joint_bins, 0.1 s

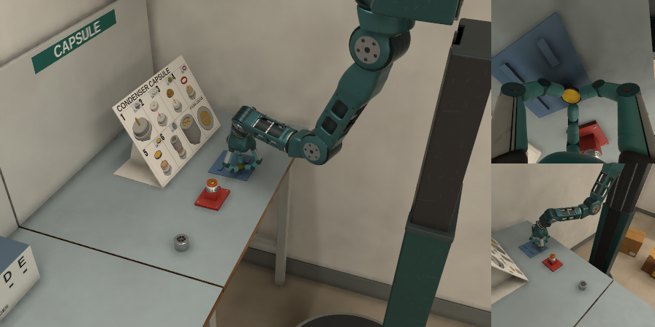R joints 17 15 78 -27 -62 -135, 488 -169 21, 0 0 -100, -57 82 0, 28, tips 0 -24 136, 17 10 136, -20 12 136. Torso joints 811. Base. Camera -87 1129 1056, 32 -75 -58, -92 -40 0

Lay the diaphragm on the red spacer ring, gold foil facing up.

128 127 133 129 124 126 22 128 128 128 128 128 128 128 128 128 128 128 128 128
